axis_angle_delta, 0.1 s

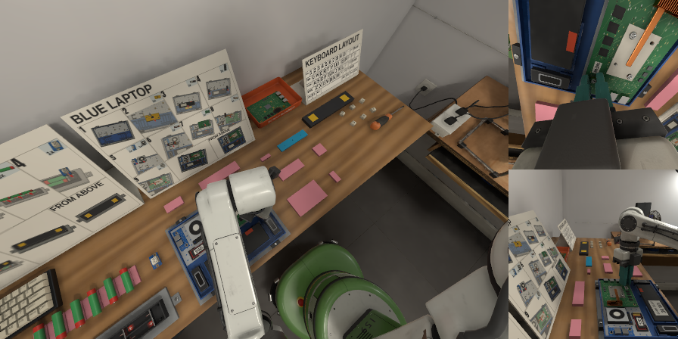R 559 117 41, 0 0 -100, 87 49 0, 12. Base. Head -35 68. Camera 489 162 569, 31 -22 -93, -57 -82 0

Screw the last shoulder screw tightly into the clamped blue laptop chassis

position: 0.0 0.0 0.0; rotation: -0.72 0.61 -0.31 0.1; gripper: 0.0
base: 0.0 0.0 0.0
